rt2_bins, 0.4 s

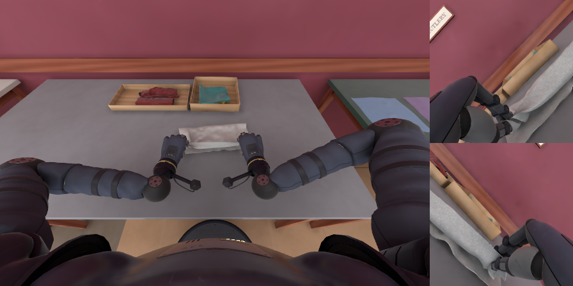R 464 -111 38, 68 -5 -74, 73 21 65, 0, tips 16 43 126, 25 52 126, 8 52 127, -10 43 56, -22 41 51. L 455 122 38, 67 0 -74, -73 21 -65, 0, tips 15 -35 125, 24 -48 125, 8 -49 127, -10 -43 56, -22 -41 51. Base. Head 0 54. Camera 123 0 508, 58 0 -81, 0 -100 0

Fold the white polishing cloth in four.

0 134 127 134 128 130 128 255 128 128 128 128 128 128 128 128 128 128 128 128 128 128 128 134 127 134 128 130 128 255 128 128 128 128 128 128 128 128 128 128 128 128 128 128 128 128 128 128 128 128
